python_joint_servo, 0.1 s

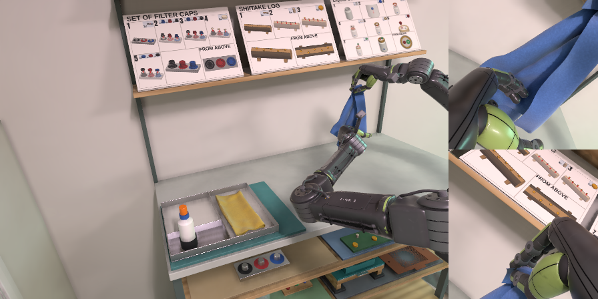R joints 89 26 -51 94 37 -68 41, 633 -63 427, 64 20 -74, 71 22 67, 0, tips 16 33 123, 23 45 124, 6 43 123, -10 43 56, -22 42 51. L joints 69 23 -67 96 25 -39 127, 601 -88 249, 23 -94 -26, -97 -23 0, 60, tips 15 -9 124, 24 -84 125, 6 -84 125, -10 -40 66, -21 -39 59. Torso joints 406. Base. Camera -248 731 699, 88 -26 -41, -32 -94 -9
right.servo_j([1.549, 0.456, -0.889, 1.645, 0.642, -1.193, 0.713])
right.gripper.move(0.000)
right.move_thumb(0.016, 0.033, 0.123)
right.move_index(0.023, 0.045, 0.124)
right.move_middle(0.006, 0.043, 0.123)
right.move_ring(-0.010, 0.043, 0.056)
right.move_little(-0.022, 0.042, 0.051)
left.servo_j([1.209, 0.408, -1.176, 1.682, 0.430, -0.679, 2.217])
left.gripper.move(0.060)
left.move_thumb(0.015, -0.009, 0.124)
left.move_index(0.024, -0.084, 0.125)
left.move_middle(0.006, -0.084, 0.125)
left.move_ring(-0.010, -0.040, 0.066)
left.move_little(-0.021, -0.039, 0.059)
torso.move(0.406)
base.move(0.000, 0.000, 0.000)

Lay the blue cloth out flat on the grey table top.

right.move_thumb(0.018, 0.062, 0.111)
right.move_index(0.018, 0.032, 0.117)
right.move_middle(0.004, 0.031, 0.115)
right.move_ring(-0.011, 0.043, 0.056)
right.move_little(-0.021, 0.041, 0.051)
left.servo_j([1.209, 0.407, -1.176, 1.682, 0.428, -0.681, 2.218])
left.gripper.move(0.051)
left.move_thumb(0.015, -0.015, 0.124)
left.move_index(0.024, -0.080, 0.125)
left.move_middle(0.006, -0.080, 0.125)
